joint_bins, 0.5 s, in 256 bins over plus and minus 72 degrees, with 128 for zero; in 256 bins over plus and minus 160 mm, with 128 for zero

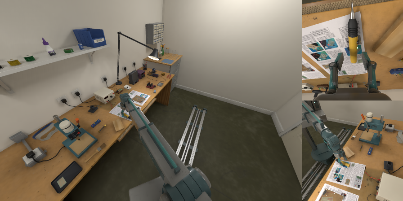R joints -12 87 150 98 5 -76 -25, 780 173 48, 17 12 -98, -59 81 0, 52. Torso joints 578. Base. Camera 35 143 816, 72 -24 -66, -32 -95 0

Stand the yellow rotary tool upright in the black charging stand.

128 125 128 129 128 131 128 131 128 128 128 128
